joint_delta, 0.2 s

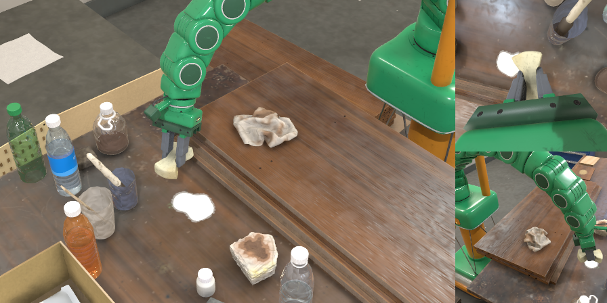R joints -64 20 -11 12 25 19 140, 159 837 96, -14 30 -94, 91 41 -1, 24. Camera -768 1446 1138, 56 -47 -68, -65 -76 -2

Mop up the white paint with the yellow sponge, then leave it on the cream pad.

R468509515496470494527495
